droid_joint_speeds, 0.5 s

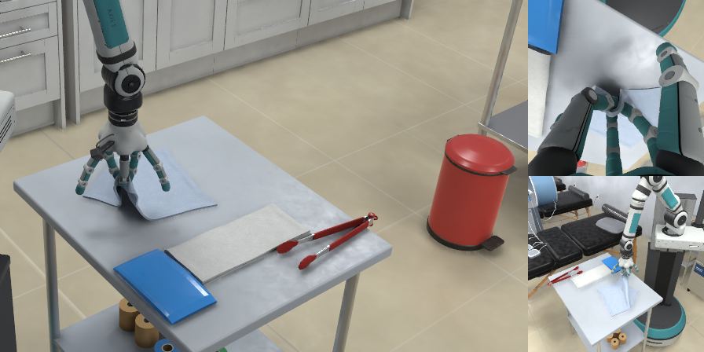R joints 55 32 133 0 15 -70, 267 -294 100, 0 0 -100, 96 26 0, 5, tips 0 -7 141, 89 -29 145, 6 10 143, -12 4 143, -89 -29 145. Torso joints 788. Camera -1278 -594 1179, 83 0 -55, 6 -99 9

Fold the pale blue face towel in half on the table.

[0.00, 0.03, -0.08, -0.03, 0.03, 0.10, 1.00, 0.000, 0.000, 0.000, 0.000, 0.000, 0.000, 0.000, 0.000, 0.000, 0.000, 0.000, 0.000, 0.000, 0.000, 0.000, 0.000]
